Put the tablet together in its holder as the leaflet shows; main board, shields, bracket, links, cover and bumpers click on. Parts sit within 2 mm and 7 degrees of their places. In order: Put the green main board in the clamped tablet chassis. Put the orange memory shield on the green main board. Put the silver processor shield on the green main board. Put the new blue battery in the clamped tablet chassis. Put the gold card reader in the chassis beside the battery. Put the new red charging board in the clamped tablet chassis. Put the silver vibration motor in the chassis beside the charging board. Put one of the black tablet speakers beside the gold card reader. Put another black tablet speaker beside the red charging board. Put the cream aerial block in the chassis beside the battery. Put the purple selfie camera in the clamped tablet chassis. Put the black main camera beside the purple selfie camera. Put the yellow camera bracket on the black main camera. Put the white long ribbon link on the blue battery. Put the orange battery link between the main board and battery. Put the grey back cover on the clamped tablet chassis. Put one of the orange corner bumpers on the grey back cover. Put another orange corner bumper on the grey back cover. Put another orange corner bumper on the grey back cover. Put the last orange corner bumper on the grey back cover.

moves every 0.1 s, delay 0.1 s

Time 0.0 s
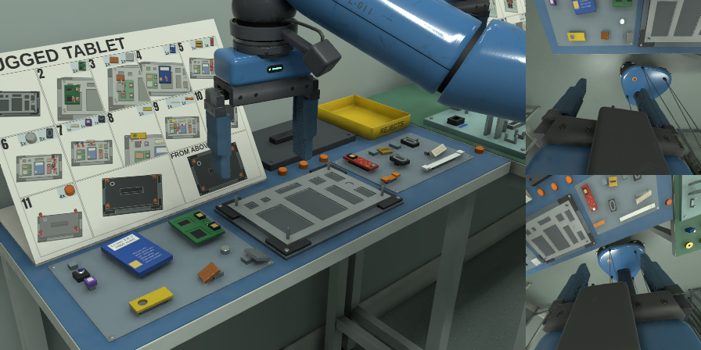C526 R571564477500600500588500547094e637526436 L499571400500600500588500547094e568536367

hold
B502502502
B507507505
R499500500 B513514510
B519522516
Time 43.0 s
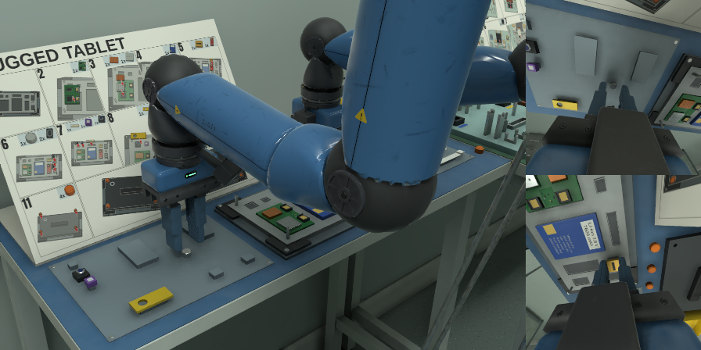C526 R523614477500600500437500578021e593554439 L472614425500600500577500563026e525557365

R500503500
R500503500
R500503500500499500500
R500503500
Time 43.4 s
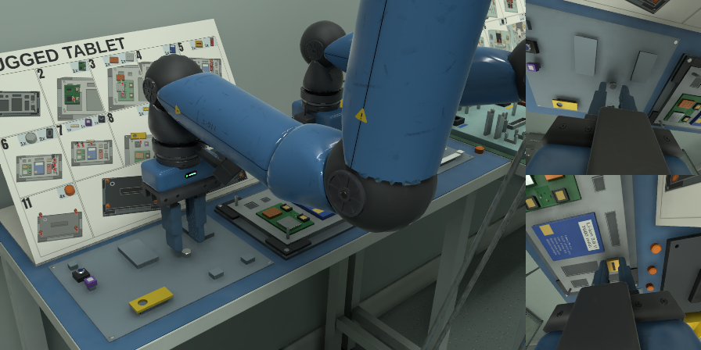C526 R523615478500600500437500577021e593554439 L472614425500600500577500563026e525557365

R500502500
R500502500
hold
hold
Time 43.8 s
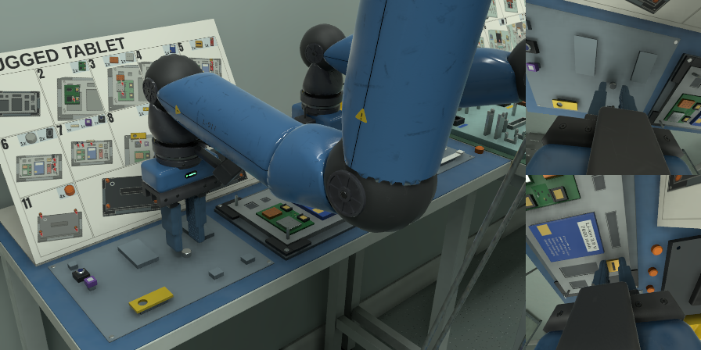C526 R523616478500600500436500577021e593554439 L472614425500600500577500563026e525557365

R501501500500500500510
R501501500500500500509
hold
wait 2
R500500500
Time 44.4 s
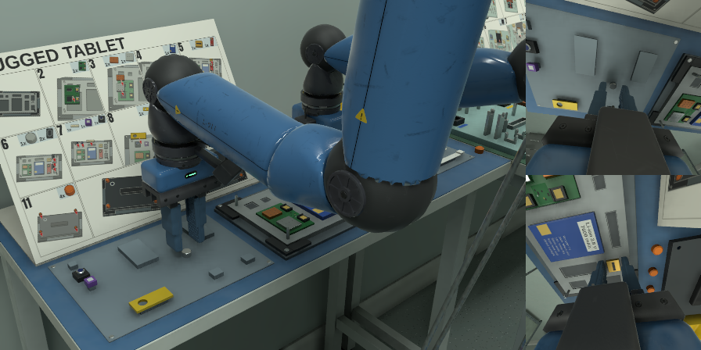C526 R523616478500600500436500577030e593554439 L472614425500600500577500563026e525557365

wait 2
R500496500
R500491500500501500506
R501487501500502500500
R503486502500506500500
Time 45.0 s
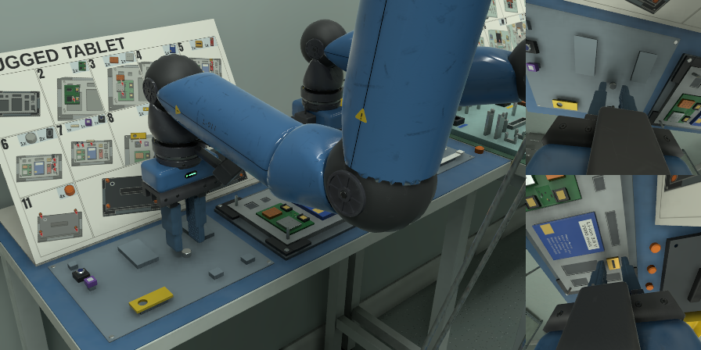C526 R523613478500600500437500578030e593554439 L472614425500600500577500563026e525557365

R508490507500516500500
R513494513500527500500
R518497517500536500500
R521500520500541500500
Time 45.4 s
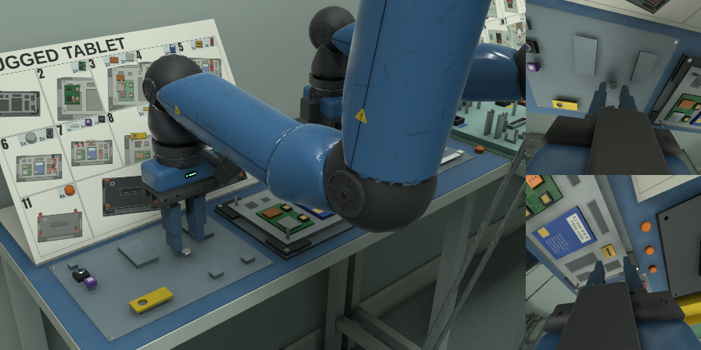C526 R528610483500600500471500596036e596555439 L472614425500600500577500563026e525557365

R521500521500543500500
R521500520500544500500
R521500520500544500500
R521500520500543500500
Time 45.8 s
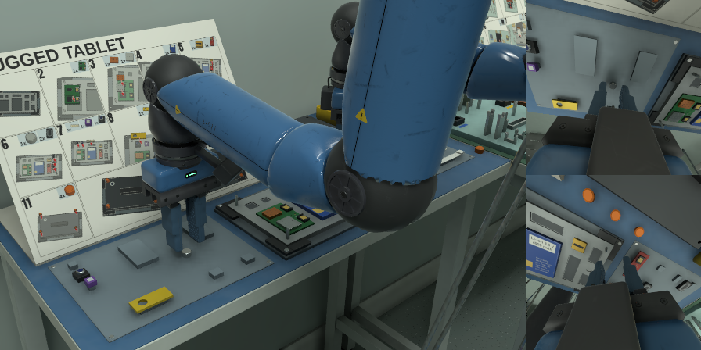C526 R538610492499600500537500593036e599555440 L472614425500600500577500563026e525557365

R518500518500538499500
R515501515500532499500
R510503509500520500500
R505506504500509500500
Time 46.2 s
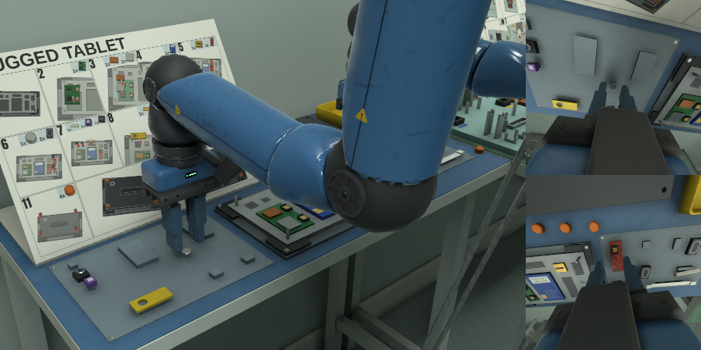C526 R545611498500600500576501565036e601555441 L472614425500600500577500563026e525557365

R501505501
R500503501501501500500
R500502500
hold
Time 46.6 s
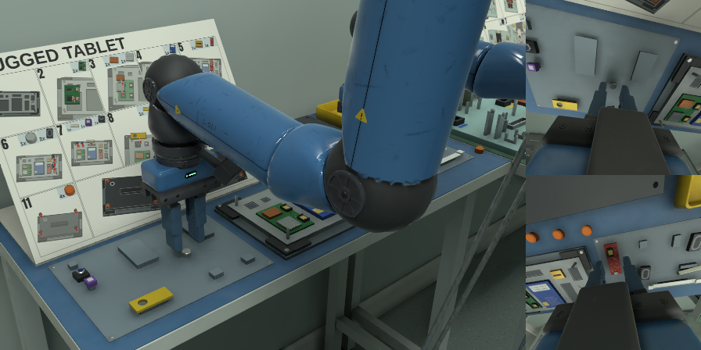C526 R545612499500600500578500563036e601555441 L472614425500600500577500563026e525557365

hold
R500502500
R501505499
R501506499
R500506500
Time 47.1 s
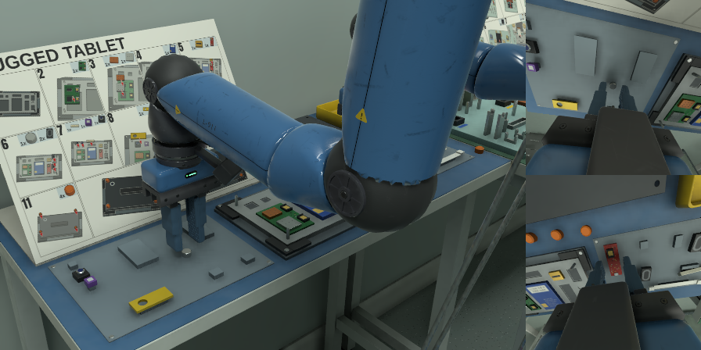C526 R545614499500600500578500563036e601555441 L472614425500600500577500563026e525557365

R500506500
R500505500
R500503500
R500502500
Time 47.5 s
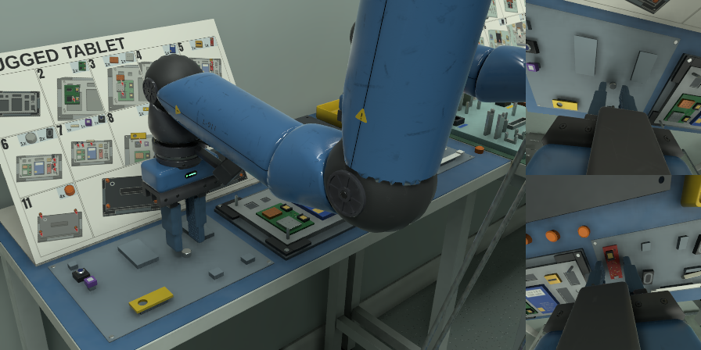C526 R545617499500600500578500563036e601555441 L472614425500600500577500563026e525557365

hold
hold
R500499500500500500464
hold
hold
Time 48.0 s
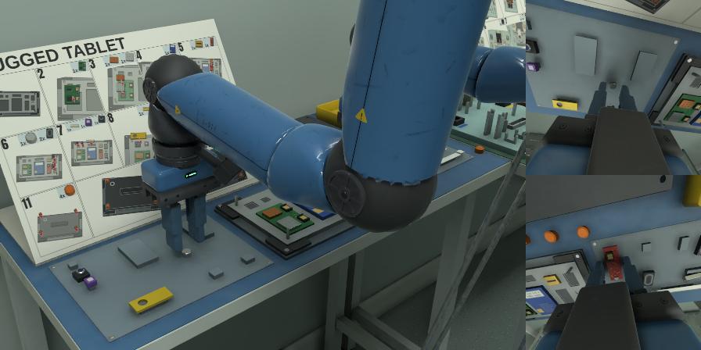C526 R545617499500600500578500563035e601555441 L472614425500600500577500563026e525557365

R500500500
hold
hold
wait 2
R500496500
